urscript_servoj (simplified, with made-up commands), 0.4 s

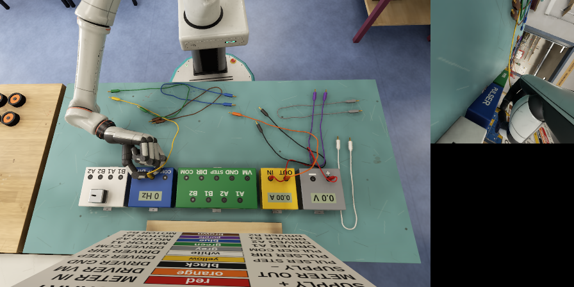R joints 39 53 80 49 98 116, 755 -209 70, 93 24 -27, -25 97 -3, 0, tips 23 55 155, 26 78 157, 9 64 89, -14 61 80, -31 59 73. Torso joints 495. Base. Camera 896 23 774, -32 -2 -95, 7 100 -5
servoj([0.6757, 0.9211, 1.3944, 0.8607, 1.7135, 2.0305])
rq_move(255)
set_thumb([0.023, 0.055, 0.155])
set_index([0.026, 0.078, 0.157])
set_middle([0.009, 0.064, 0.089])
set_ring([-0.014, 0.061, 0.080])
set_little([-0.031, 0.059, 0.073])
set_torso([0.495])
set_base([0.000, 0.000, 0.0000])

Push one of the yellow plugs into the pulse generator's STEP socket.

servoj([0.6772, 0.9236, 1.3964, 0.8584, 1.7112, 2.0283])
set_thumb([0.025, 0.064, 0.150])
set_index([0.028, 0.068, 0.153])
set_little([-0.031, 0.060, 0.072])
set_base([0.000, 0.000, -0.0002])
